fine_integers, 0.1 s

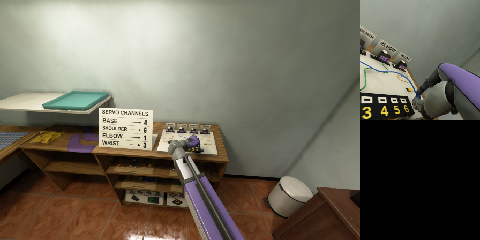R 673 268 90, 41 -26 -87, 77 -41 48, 0, tips 15 41 121, 16 63 122, 7 32 71, -8 29 65, -17 31 57. Base. Camera 42 197 705, 81 23 -55, 27 -96 0
67280,26774,8980,22973,13658,3083,0,1534,4078,12111,1565,6258,12222,678,3216,7081,-752,2863,6455,-1691,3092,5719,0,0,0

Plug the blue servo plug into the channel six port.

68104,26364,9615,25692,10523,6381,0,1801,5883,11250,1854,4347,11640,671,3203,7044,-775,2877,6324,-1618,3100,5770,-9,0,0
